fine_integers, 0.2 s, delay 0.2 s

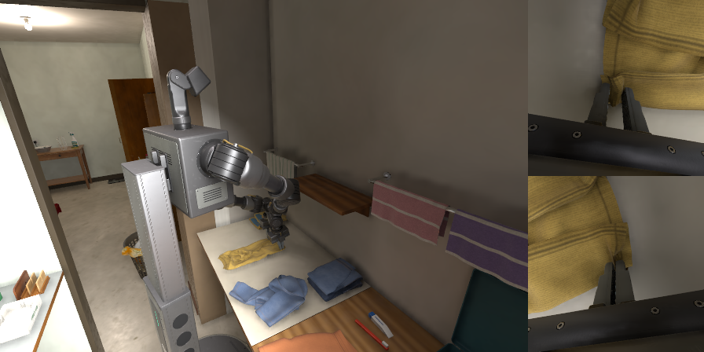R 512 -4 23, 25 8 -96, 94 -26 23, 3. L 542 119 18, 0 -4 -100, -97 24 -1, 19. Base. Camera -330 -919 874, 60 73 -33, 76 -64 -5
51242,-385,2313,23936,18474,3816,267,54249,11924,1798,19242,-24535,511,1863,0,0,0

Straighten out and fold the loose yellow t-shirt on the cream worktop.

51256,-381,2309,23935,18472,3815,580,53690,12068,1700,19219,-24505,432,1014,-1,2,1
